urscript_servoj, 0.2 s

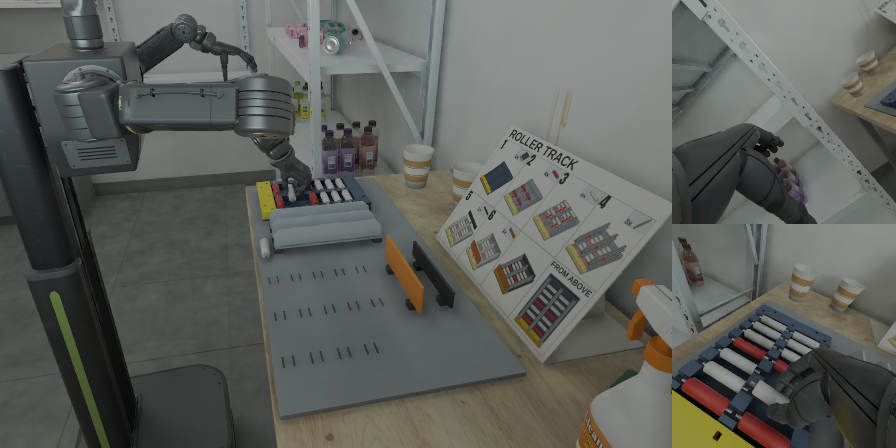R joints 95 30 -117 117 50 -53 115, 456 -4 61, -18 35 -92, 98 -3 -20, 13, tips 13 24 105, 19 49 106, 5 49 106, -8 36 47, -18 35 43. L joints 133 116 -103 130 78 -68 16, 389 441 280, 31 0 -95, -95 0 -31, 81, tips 13 10 103, 18 -89 104, 3 -90 105, -11 -90 102, -24 -88 86. Torso joints 786. Base. Camera 252 -1100 541, 25 85 -46, 96 -28 0
servoj([1.6629, 0.5204, -2.0355, 2.0409, 0.8738, -0.9294, 2.0086]) # right
rq_move(215) # right
set_thumb([0.013, 0.024, 0.105]) # right
set_index([0.019, 0.049, 0.106]) # right
set_middle([0.005, 0.049, 0.106]) # right
set_ring([-0.008, 0.036, 0.047]) # right
set_little([-0.018, 0.035, 0.043]) # right
servoj([2.3200, 2.0244, -1.8042, 2.2739, 1.3561, -1.1881, 0.2790]) # left
rq_move(0) # left
set_thumb([0.013, 0.010, 0.103]) # left
set_index([0.018, -0.089, 0.104]) # left
set_middle([0.003, -0.090, 0.105]) # left
set_ring([-0.011, -0.090, 0.102]) # left
set_little([-0.024, -0.088, 0.086]) # left
set_torso([0.786])
set_base([0.000, 0.000, 0.0000])

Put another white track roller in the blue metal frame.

servoj([1.6483, 0.5244, -2.0397, 2.0357, 0.8545, -0.9211, 2.0119]) # right
rq_move(253) # right
set_thumb([0.013, 0.039, 0.101]) # right
set_index([0.018, 0.043, 0.103]) # right
set_middle([0.005, 0.042, 0.103]) # right
set_ring([-0.008, 0.035, 0.047]) # right
set_little([-0.018, 0.034, 0.044]) # right
set_base([0.000, 0.000, -0.0002])
